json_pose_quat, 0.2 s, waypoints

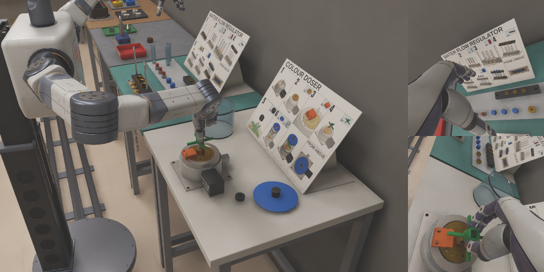R 485 -265 141, 1 1 -100, 18 98 1, 18, tips 16 30 124, 24 63 125, 6 63 125, -10 43 56, -22 42 50. L 479 277 384, 0 0 -100, -86 -52 0, 96, tips 15 12 123, 21 -106 124, 4 -106 125, -13 -107 122, -28 -104 102. Base. Camera 289 -1259 809, 17 82 -55, 98 -21 0
{"right": {"position": [0.485, -0.265, 0.141], "rotation": [0.003, 0.092, 0.996, 0.005], "gripper": 0.018, "thumb": [0.016, 0.030, 0.124], "index": [0.024, 0.063, 0.125], "middle": [0.006, 0.063, 0.125], "ring": [-0.010, 0.043, 0.056], "little": [-0.022, 0.042, 0.050]}, "left": {"position": [0.479, 0.277, 0.384], "rotation": [0.001, 0.871, -0.492, -0.001], "gripper": 0.096, "thumb": [0.015, 0.012, 0.123], "index": [0.021, -0.106, 0.124], "middle": [0.004, -0.106, 0.125], "ring": [-0.013, -0.107, 0.122], "little": [-0.028, -0.104, 0.102]}, "base": [0.000, 0.000, 0.000]}

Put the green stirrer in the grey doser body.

{"right": {"position": [0.485, -0.265, 0.128], "rotation": [0.003, 0.079, 0.997, 0.005], "gripper": 0.003, "thumb": [0.017, 0.045, 0.120], "index": [0.023, 0.056, 0.123], "middle": [0.006, 0.055, 0.122], "ring": [-0.010, 0.044, 0.056]}, "left": {"position": [0.478, 0.277, 0.384]}}
